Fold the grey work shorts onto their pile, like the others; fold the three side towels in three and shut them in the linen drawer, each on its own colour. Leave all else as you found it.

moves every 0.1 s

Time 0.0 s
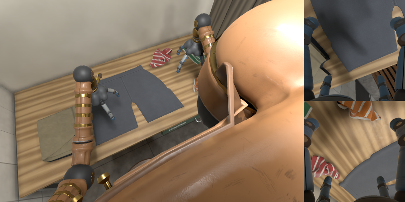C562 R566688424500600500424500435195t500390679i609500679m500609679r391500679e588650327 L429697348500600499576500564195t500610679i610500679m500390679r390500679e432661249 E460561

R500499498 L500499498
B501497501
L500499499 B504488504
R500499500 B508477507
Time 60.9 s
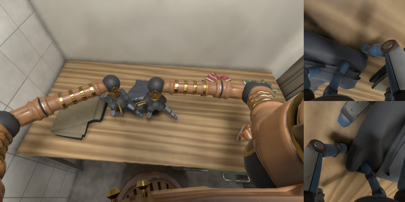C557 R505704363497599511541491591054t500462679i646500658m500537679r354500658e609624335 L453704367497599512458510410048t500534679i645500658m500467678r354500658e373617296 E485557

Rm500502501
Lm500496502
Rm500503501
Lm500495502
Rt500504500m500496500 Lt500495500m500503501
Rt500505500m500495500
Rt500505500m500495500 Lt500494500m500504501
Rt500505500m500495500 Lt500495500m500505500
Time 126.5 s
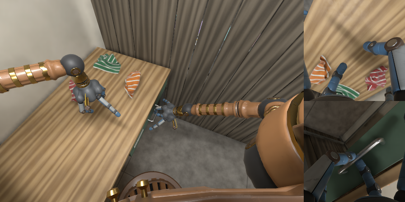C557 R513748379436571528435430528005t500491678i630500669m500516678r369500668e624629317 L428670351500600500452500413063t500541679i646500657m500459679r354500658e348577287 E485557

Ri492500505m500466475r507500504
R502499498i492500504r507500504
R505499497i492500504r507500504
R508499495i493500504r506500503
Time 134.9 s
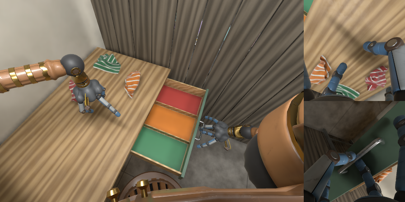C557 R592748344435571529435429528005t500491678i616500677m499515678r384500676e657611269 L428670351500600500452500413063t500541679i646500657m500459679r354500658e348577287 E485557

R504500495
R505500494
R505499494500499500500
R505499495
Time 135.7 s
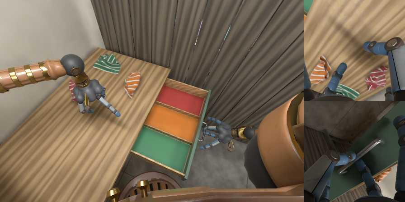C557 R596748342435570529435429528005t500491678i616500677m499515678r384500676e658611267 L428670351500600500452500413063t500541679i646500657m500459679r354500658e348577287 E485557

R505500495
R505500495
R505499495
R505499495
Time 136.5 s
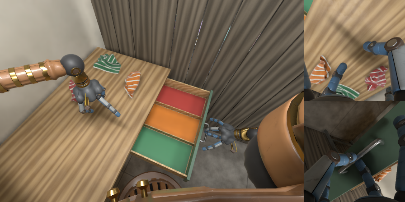C557 R600748340435570528436429528001t500497674i616500677m498517679r384500676e658611265 L428670351500600500452500413063t500541679i646500657m500459679r354500658e348577287 E485557

R509500495
R498500500500500500500t500508494m502468478
Rt500505496i501500499m502470479
Rt500504497i502500499m502475483r498500500
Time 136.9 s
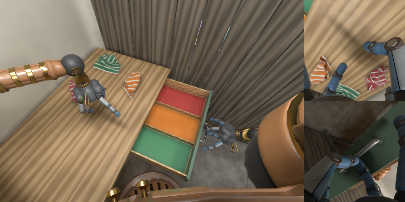C557 R600747340434570529436428528000t500502670i616500677m498513677r383500676e658610265 L428670352500600500452500413063t500541679i646500657m500459679r354500658e348577288 E485557

Rt500501500i505500498m502480488r496500498
Rt500497502i507500497m502486492r494500497
Rt500494504i509500495m501491496r492500496
Rt500493505i510500494m501495498r489500494
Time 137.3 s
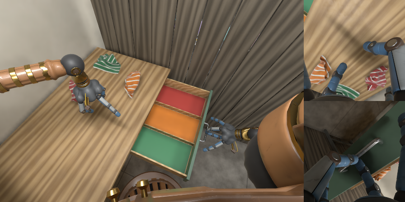C557 R601747340434570529436428528000t500498673i625500673m499513678r375500673e658610265 L428670352500600500452500413063t500541679i646500657m500459679r354500658e348577288 E485557

Rt500494504i510500493r489500494
Ri509500494r491500494
Rr494500496
Ri504500497
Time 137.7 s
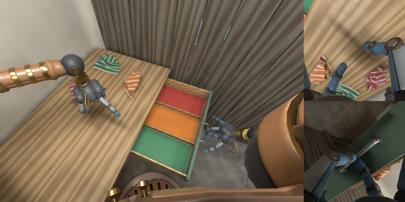C557 R601747340434570529436428528000t500493676i635500666m499513677r364500666e658610265 L428670352500600500452500413063t500541679i646500657m500459679r354500658e348577288 E485557

Ri503500498r498500498
Rr499500499
hold
Rr499500499
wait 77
R500501499 L500500500m500501500
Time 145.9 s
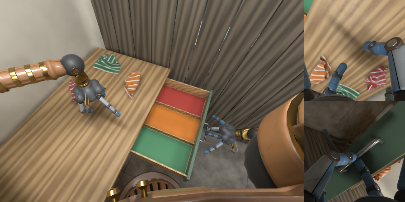C557 R601747340434570529436428528000t500493676i637500664m499513677r363500664e658610265 L428670352500600500452500413063t500541679i646500657m500459679r354500658e348577288 E485557

R507497495t500497501i501500499m501498499r499500499e501499494 L503501506500503500500t500495500m500505500
R515490492t500488502i504500497m501507500r495500497e504493489 L508503513500506500500t500491500m500505500
R517480493499501499500t500479502i508500494m501516501r493500494e508482491 L515507523500511500500t500496500m500505500
R512473495498501498500t500479501i507500494m500519502r493500494e511473495 L518510532501514501500t500496500m500505500
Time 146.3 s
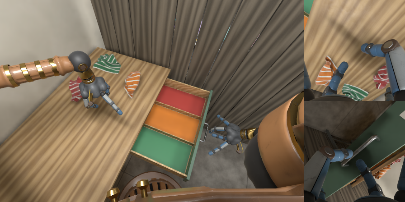C557 R606741338436571528435430529026t500477678i644500659m500522678r358500661e660606261 L433672360500600500441500419051t500535679i646500657m500464679r354500658e353578294 E485557

R504470500498501497500t500487501r497500497e512469501 L521511536501515501500t500498499i499500501m500504498
R495469504497502497500i501500499r497500497e510467508 L523512537501516500500t500491497i495500504m500513495r505500504
R490467507496503496500i503500497e509465513 L523515537501516499500t500499500i499500500m500502500r499500500
R489466508496503496500i503500497e508464517 L522518535501516500500t500495498i497500502m500509497r503500502
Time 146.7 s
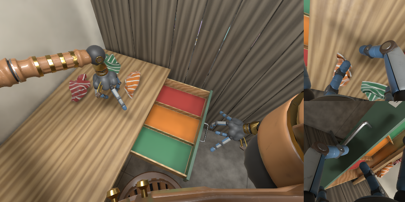C557 R604727340441576527432436535044t500468679i642500661m500532679r360500662e665590263 L443679377500600499423500436038t500530677i643500660m500472677r356500659e366581308 E485557

R487464507496503497500i505500496r497500497e506462520 L523521532501516500500t500503502i503500497m500496503r498500498
R487462506495503496500i503500497r497500497e504460521 L524522531502516500500i503500498m500496502
R485462505495503496500i505500496r494500495e502458523 L524524529502516500500r497500498
R483462504496503496500r493500494e499457526 L523525527502515500500
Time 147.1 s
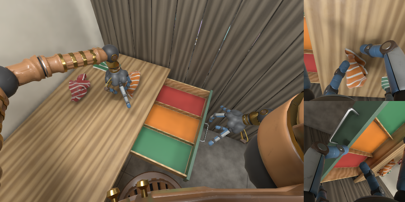C557 R599711342448582524430443544044t500468679i644500659m500532679r359500662e667571272 L453689391500600499409499458043t500531679i646500657m500469679r354500657e383587318 E485557

R482463504496503495500r493500493e496458527 L522526524502513500500
R482466504496503496500i501500499r497500497e493462528 L520527519501512500500
R484472504496502497500r498500498e492469525 L516524514501511500500
R487478502497502498500r497500497e493478517 L511519511502509500500
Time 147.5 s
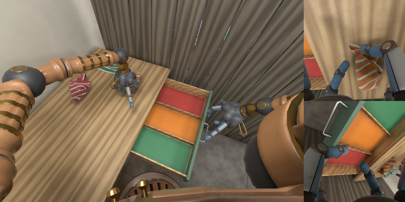C557 R592697344454586521429450549044t500468679i646500657m500532679r357500660e664551285 L462701399500600499403499475043t500532679i646500657m500469679r354500657e398593324 E485557

R492487500498501499500r496500496e496490508 L506512506502505500500
R497495499e500501500
Re503507496
R499499498e503507496
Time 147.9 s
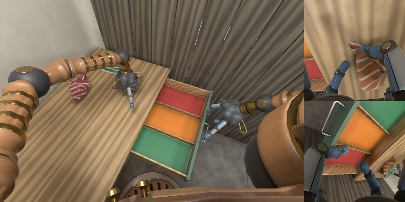C557 R591695345455587520429451550044t500468679i646500657m500532679r357500660e663547288 L463703401500600500403500478043t500532679i646500657m500469679r354500657e401595325 E485557

Re502506497
hold
hold
Re500503501
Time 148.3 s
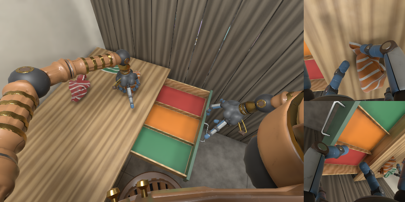C557 R591695345455587520429451550044t500468679i646500657m500532679r357500660e663548287 L463703401500600500403500478043t500532679i646500657m500469679r354500657e401595325 E485557

R498499499e500503502 L498498499
R498499499e500503501
Re500503501
Re500503501
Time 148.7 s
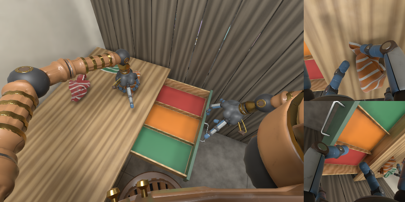C557 R590695345455587520429451550044t500468679i646500657m500532679r357500660e663548288 L463703401500600500403500478043t500532679i646500657m500469679r354500657e401595325 E485557

Re501503500
Re501504499
Re500504500
hold
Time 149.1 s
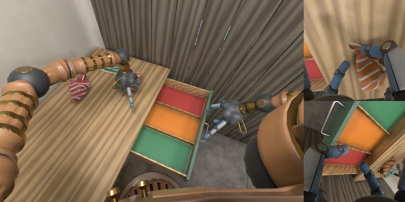C557 R590695345455587520429451550044t500468679i646500657m500532679r357500660e663547288 L463702401500600500403500478043t500532679i646500657m500469679r354500657e401595325 E485557

R497498500 L499498499
R495497502501500501500
R493496504502501502500e502507498
R490494507503501503500e501506500
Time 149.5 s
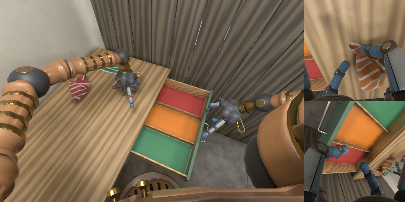C557 R588694347453585522430449550044t500468679i646500657m500532679r357500660e663549288 L463703401500600500403500478043t500532679i646500657m500469679r354500657e401595325 E485557

R487493510504501504500e501507501
R485491512505502504500e501508500
R483489515506503505500e501508500
R481488518507503505500e502511499
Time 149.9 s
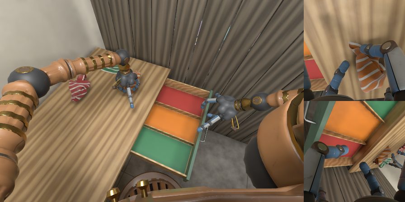C557 R581690354448580530436440548044t500468679i646500657m500532679r357500660e663550289 L463703401500600500403500478043t500532679i646500657m500469679r354500657e401595325 E485557

R482485521508504505500e502512498
R482484522509505506500e502512499
R482484523509505506500e502515498
R483482526509506505500e502515498
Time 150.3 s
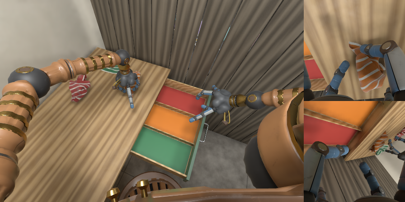C557 R574683365444571543444429544044t500468679i646500657m500532679r357500660e663554289 L463703401500600500403500478043t500532679i646500657m500469679r354500657e401595325 E485557

R485481527509507504500e502515498
R488480527510508504500e501515499
R492481528510509503500e501516499
R494482527509510502500r495500496e501517499
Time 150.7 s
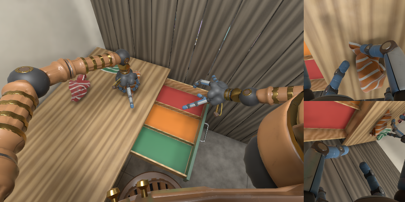C557 R569674379448561559453421540044t500468679i646500657m500532679r357500660e663558289 L463703401500600500403500478043t500532679i646500657m500469679r354500657e401595325 E485557

R498483525507511501500e501516499
R501485523506511499500r498500498e500517500
R503489520505511498500e500516501
R506492517504512497500e499517502
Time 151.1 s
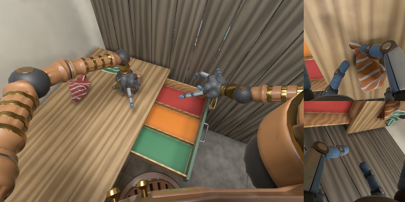C557 R571669390460557572459419541044t500468679i646500657m500532679r354500657e664565288 L463704401500600500403500478043t500532679i646500657m500469679r354500657e401596325 E485557

R508494514502512495500e499517502
R508498510499511494500e499516503
R508500507497511495500e498516504
R509503504495511495500e497517505
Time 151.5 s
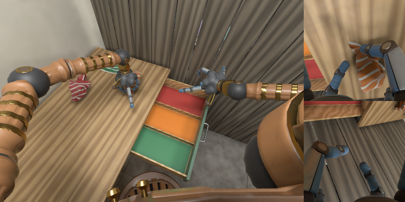C557 R576669395477562575461423551044t500468679i646500657m500532679r354500658e663570288 L463703401500600500403500477043t500532679i646500657m500469679r354500657e401595325 E485557

R508506499493511494500e496519506
R506508495491510494500e496518507
R504510490489509495500e495517508
R502511486487507495500e495517508
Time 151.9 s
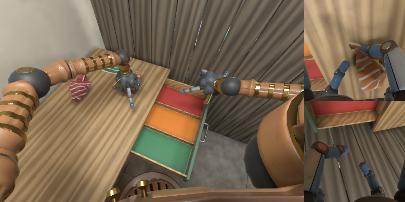C557 R579674392493574567463436567044t500468679i646500657m500532679r354500658e662579289 L463704401500600500403500478043t500532679i646500657m500469679r354500657e401596325 E485557

R501510482486505495500e495516508
R498510478486503495500e495515508
R496509475485502495500e494514508
R494508473484500496500e494514508
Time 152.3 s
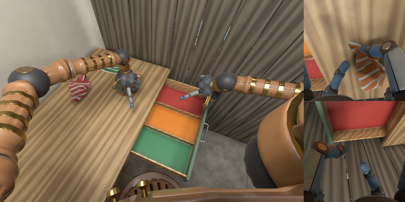C557 R579679381501587549462455581044t500468679i646500657m500532679r354500658e661586291 L463703401500600500403500478043t500532679i646500657m500469679r354500657e401595325 E485557

R493507472484499497500e495513507
R492505471485498498500e495512507
R491502472486497498500e495511507
R491501472486496498500e494511507
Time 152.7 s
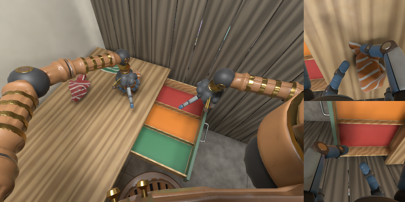C557 R575681368502596528457475587044t500468679i646500657m500532679r354500658e659591291 L463703401500600500403500478043t500532679i646500657m500469679r354500657e401595325 E485557

R491499474487496499500e494509507
R491499476488496500500e495509507
R492498478489496500500e495510507
R493497481490497500500e495508507
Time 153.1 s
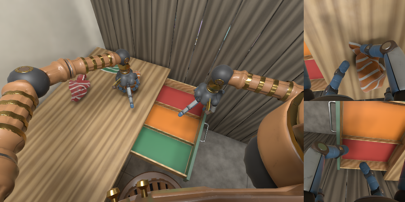C557 R572681357501599511451491587044t500468679i646500657m500532679r354500658e658594292 L463703401500600500403500478043t500532679i646500657m500469679r354500657e401595325 E485557

R493496484492497500500e495507506
R494497487493498500500e495506506
R496498489494499500500e496505505
R497498492496499500500e497504504
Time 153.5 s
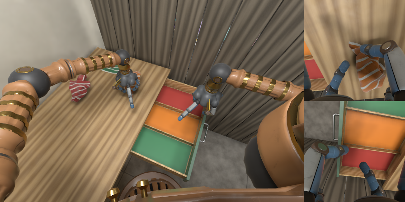C557 R570680352500600501449499586044t500468679i646500657m500532679r354500658e656598293 L463703401500600500403500478043t500532679i646500657m500469679r354500657e401595325 E485557

R498498495e498503504
Re498501504
hold
hold
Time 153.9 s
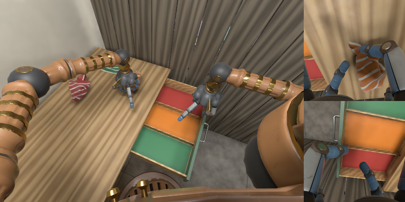C557 R570680351500600500448500586044t500468679i646500657m500532679r354500658e656598294 L463703401500600500403500478043t500532679i646500657m500469679r354500657e401595325 E485557

hold
R499499499500500500500
hold
L500502499
L501507499
L503515500
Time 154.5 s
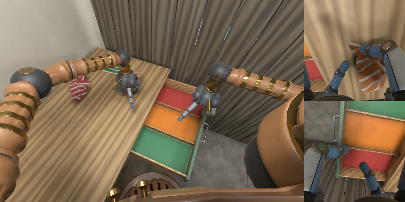C557 R570680351500600500448500586044t500468679i646500657m500532679r354500658e656598294 L463705401500600500403500477043t500532679i646500657m500469679r354500657e402596325 E485557

L504523501
L504527501
L503526500e518515500
L501523498e515512500
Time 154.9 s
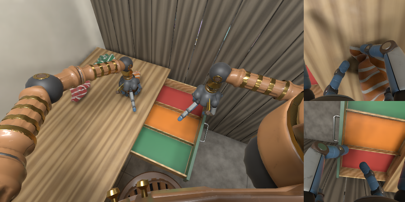C557 R570680351500600500448500586044t500468679i646500657m500532679r354500658e656598294 L465717402500600500403500478043t500532679i646500657m500469679r354500657e409603324 E485557

L499517498e512510499
L500511498
hold
hold
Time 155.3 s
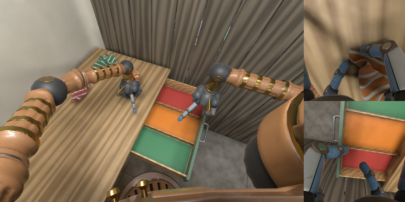C557 R570680351500600500448500586044t500468679i646500657m500532679r354500658e656598294 L465722402500600500403500478043t500532679i646500657m500469679r354500657e411606324 E485557

hold
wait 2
Lr501500500
L500499499
L501499498
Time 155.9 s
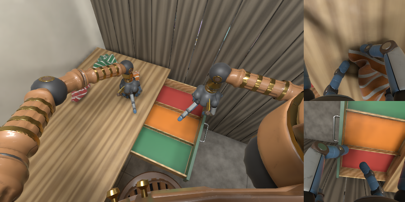C557 R570680351500600500448500586044t500468679i646500657m500532679r354500658e656598294 L465722402500600501403500477043t500532679i646500657m500469679r355500658e411606324 E485557

hold
hold
L499499499
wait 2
L499500498
L499501498
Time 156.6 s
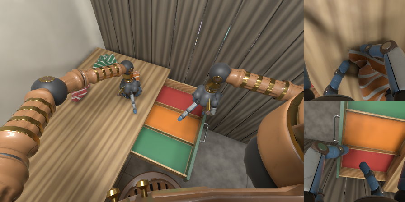C557 R570680351500600500448500586044t500468679i646500657m500532679r354500658e656598294 L465722402500600500403500477043t500532679i646500657m500469679r354500657e411606324 E485557

L500501499r500500501
L500501499
hold
L499501498
hold
